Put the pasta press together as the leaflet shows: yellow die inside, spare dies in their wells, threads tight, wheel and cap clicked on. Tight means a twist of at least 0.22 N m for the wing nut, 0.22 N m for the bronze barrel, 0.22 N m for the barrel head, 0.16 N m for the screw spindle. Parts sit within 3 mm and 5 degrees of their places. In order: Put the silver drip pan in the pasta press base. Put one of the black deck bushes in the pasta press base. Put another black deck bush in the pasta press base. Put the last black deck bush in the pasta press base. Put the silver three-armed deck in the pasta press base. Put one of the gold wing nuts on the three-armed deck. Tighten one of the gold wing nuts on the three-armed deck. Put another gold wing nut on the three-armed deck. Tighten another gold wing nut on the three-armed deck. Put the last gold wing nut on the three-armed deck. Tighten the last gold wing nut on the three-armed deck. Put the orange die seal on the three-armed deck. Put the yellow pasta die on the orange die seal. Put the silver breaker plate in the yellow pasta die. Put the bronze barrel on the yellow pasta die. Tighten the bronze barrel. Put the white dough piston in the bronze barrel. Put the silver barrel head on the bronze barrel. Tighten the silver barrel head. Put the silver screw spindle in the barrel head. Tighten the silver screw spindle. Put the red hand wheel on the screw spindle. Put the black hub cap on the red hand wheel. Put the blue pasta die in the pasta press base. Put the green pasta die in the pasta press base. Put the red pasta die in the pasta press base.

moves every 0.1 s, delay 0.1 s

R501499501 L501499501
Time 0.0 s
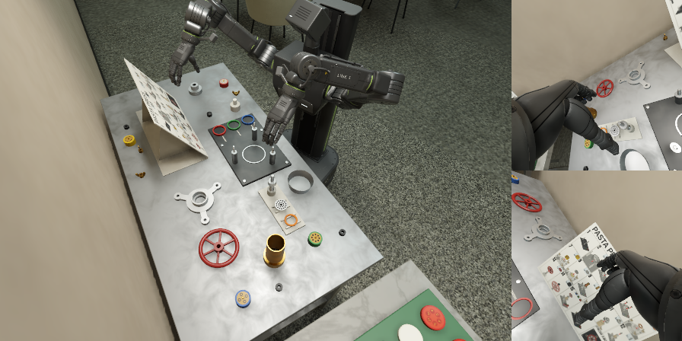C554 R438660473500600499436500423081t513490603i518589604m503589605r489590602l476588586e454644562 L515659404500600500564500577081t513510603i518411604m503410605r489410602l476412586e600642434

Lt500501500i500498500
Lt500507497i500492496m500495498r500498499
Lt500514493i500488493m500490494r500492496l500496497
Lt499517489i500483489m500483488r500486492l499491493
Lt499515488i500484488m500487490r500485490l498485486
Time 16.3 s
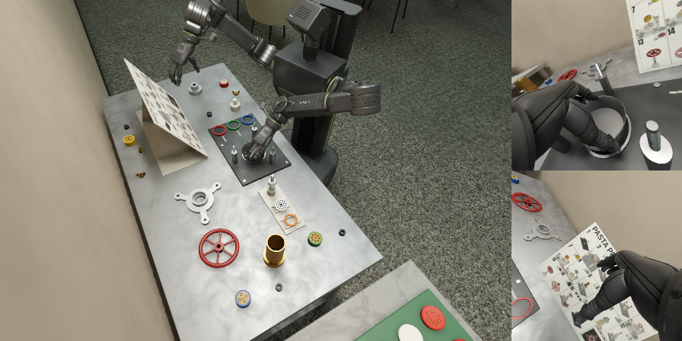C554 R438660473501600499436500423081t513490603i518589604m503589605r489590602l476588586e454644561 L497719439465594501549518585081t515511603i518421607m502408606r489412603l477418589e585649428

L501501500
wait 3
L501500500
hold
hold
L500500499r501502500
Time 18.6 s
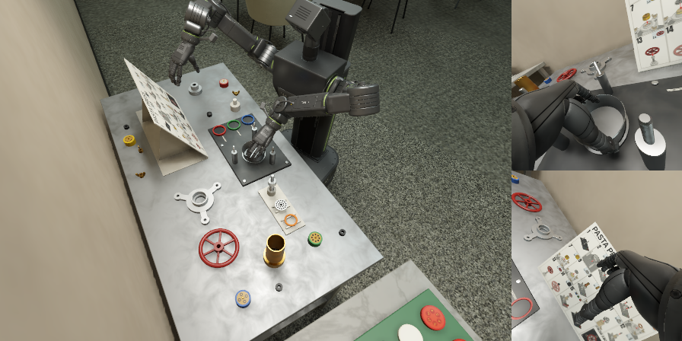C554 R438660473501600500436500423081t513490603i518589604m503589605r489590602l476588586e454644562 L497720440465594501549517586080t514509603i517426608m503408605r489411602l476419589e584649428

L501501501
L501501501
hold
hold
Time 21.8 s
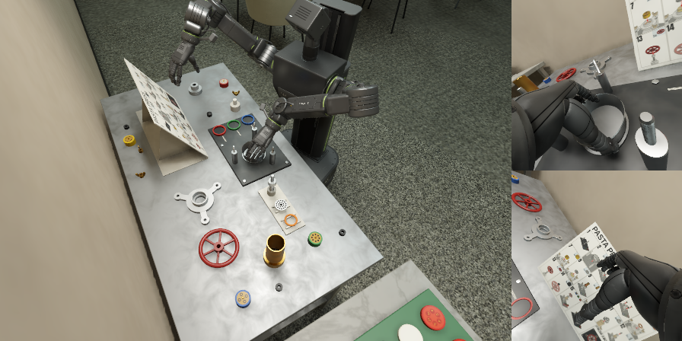C554 R438660473501600499436500423081t513490603i518589604m503589605r489590602l476588586e454644562 L497721439465594501549517585080t514509602i517425608m503409605r489411602l476419589e583650428

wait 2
L501499500i500495499
Lt500499500i500499499m500503500r500501500
L500498500t500501500i500499500m500499500r500499500
L500497501l500499500
L500494501
L501491501t500501499i500498500m500499499r500499500l500499499
L501488500t500502498i500497499m500498498r500498499l500497499
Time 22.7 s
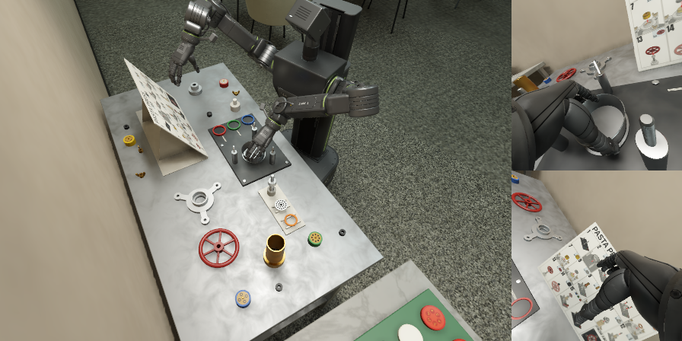C554 R438660473501600500436500423081t513490603i518589604m503589605r489590602l476588586e454644562 L497720440465594501549517585081t514511602i517424608m503407605r489410602l477419589e584650428

L501484500t503509495i500484494m500491494r500490494l499488493
L501480499t499511495i500483494m500492495r500489494l499485490
L501474500t497508496i501481492m500495496r500492495l500488491
L502468499500500499500t498503499i501486494e513485511
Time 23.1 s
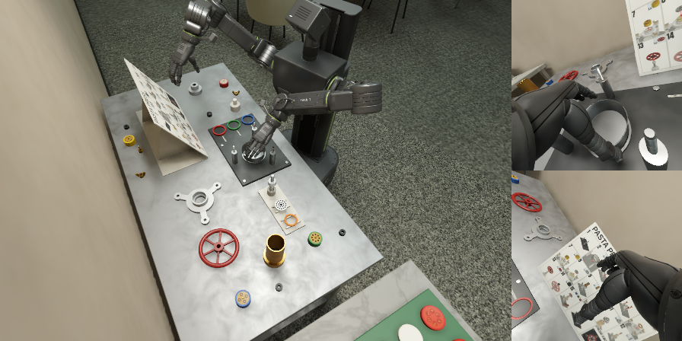C554 R438660473501600500436500423081t513490603i518589604m503589605r489590602l476588586e454644562 L497714439465594501549517586081t514521597i517411604m503399599r489399596l476407582e587647429

L503462498500500495500t499500500i501488493l500495496
L504459496500500490500i500491494l500497497
L506459494499500485500l499497497
L507462492499501481500
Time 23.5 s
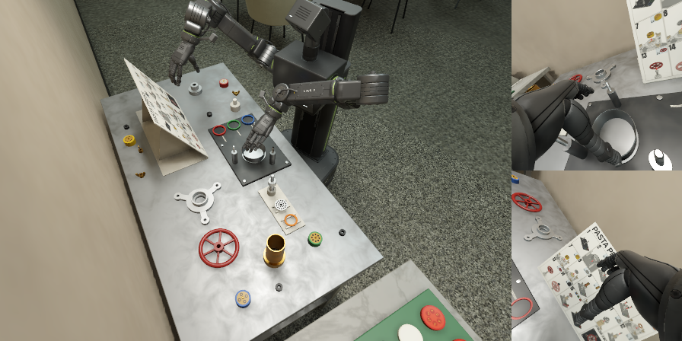C554 R438660473501600500436500423081t513490603i518589604m503589605r489590602l476588586e454644562 L498703438473596500550513586081t513521597i517401600m503399598r489399595l477403579e590642434

L507467492499501481500i500496497
L506473493500501482500
L505479495500500485500
L504484497500500488500e491493508
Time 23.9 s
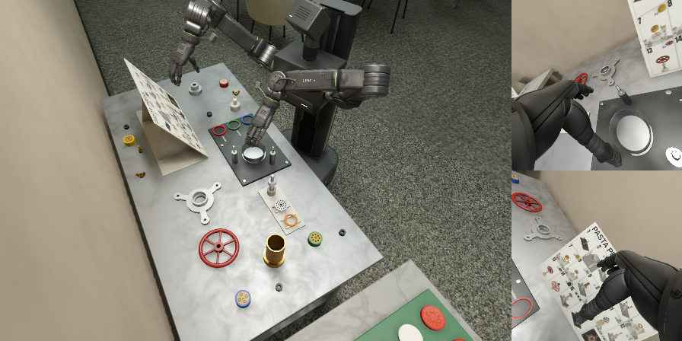C554 R438660473501600500436500423081t513490603i518589604m503589605r489590602l476588586e454644561 L500694436491600500552505585081t513521597i517400599m503399598r489399595l476402578e590639437

L502490498e494495506
hold
hold
L501499500
